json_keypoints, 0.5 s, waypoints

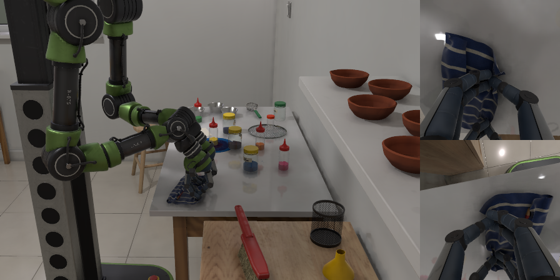R 373 -70 23, 2 0 -100, -100 4 -2, 0, tips 0 -2 141, 12 2 144, -12 4 145. L 373 43 14, -2 0 -100, 100 -4 -2, 0, tips 0 7 142, 12 -6 144, -12 -6 144. Base. Camera 507 -1347 728, -7 93 -37, 100 7 -1
{"right": {"points": [370.7, -70.0, 143.4, 382.9, -70.5, 23.6, 362.9, -69.7, 23.2], "thumb": [0.0, -2.0, 141.4], "index": [11.5, 2.3, 143.9], "middle": [-11.5, 3.5, 144.5]}, "left": {"points": [375.4, 43.7, 133.7, 383.5, 43.1, 13.6, 363.5, 43.9, 13.9], "thumb": [0.0, 6.6, 141.7], "index": [11.5, -6.0, 143.6], "middle": [-11.5, -6.1, 143.6]}, "base": [0.0, 0.0, 0.000]}

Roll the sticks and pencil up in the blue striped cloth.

{"right": {"points": [370.4, -69.9, 143.3, 383.2, -70.5, 23.5, 363.1, -69.7, 23.1], "thumb": [0.0, 11.6, 133.6], "index": [11.5, -8.2, 138.7], "middle": [-11.5, -8.8, 138.4]}, "left": {"points": [371.5, 43.8, 131.3, 380.4, 43.6, 11.2, 360.4, 44.3, 11.4], "thumb": [0.0, 1.5, 139.6], "index": [11.5, -3.5, 143.4], "middle": [-11.5, -3.4, 142.6]}, "base": [0.0, -0.1, 0.000]}
